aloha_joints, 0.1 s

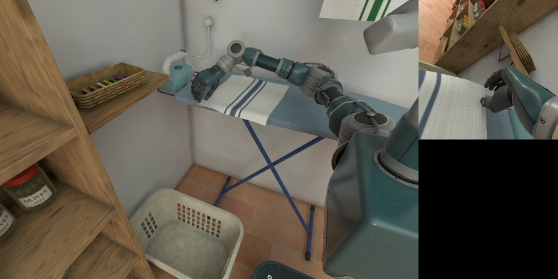R joints 78 74 -66 76 125 -68 -74, 579 -389 900, 33 10 -94, 39 89 24, 26, tips 15 26 124, 21 67 126, 4 68 125, -13 68 121, -27 70 109. Torso joints 522. Camera 221 311 1320, 33 -70 -63, -91 -42 0
[1.358, 1.293, -1.157, 1.321, 2.187, -1.178, -1.294, 0.27, 0.015, 0.026, 0.124, 0.021, 0.067, 0.126, 0.004, 0.068, 0.125, -0.013, 0.068, 0.121, -0.027, 0.070, 0.109, 0.522]

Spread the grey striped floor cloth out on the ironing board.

[1.377, 1.286, -1.150, 1.316, 2.177, -1.203, -1.276, 0.27, 0.019, 0.027, 0.124, 0.021, 0.068, 0.125, 0.004, 0.068, 0.125, -0.013, 0.068, 0.122, -0.027, 0.070, 0.109, 0.522]
